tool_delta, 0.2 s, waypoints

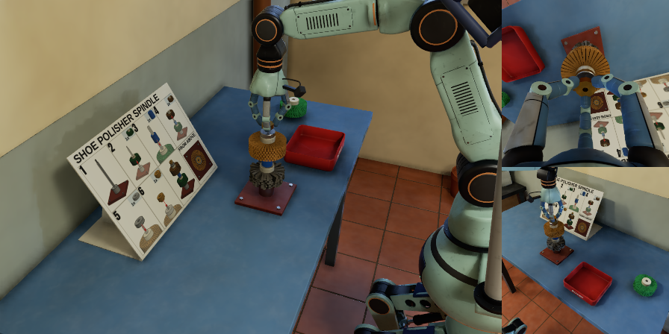R 43 576 1012, 0 100 0, -93 0 -36, 24, tips 0 -19 146, 17 9 145, -18 11 146. Camera 815, 0 58 82, 100 0 0

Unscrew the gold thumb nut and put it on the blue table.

R499501499500499446485t500521489i476488484m526484483
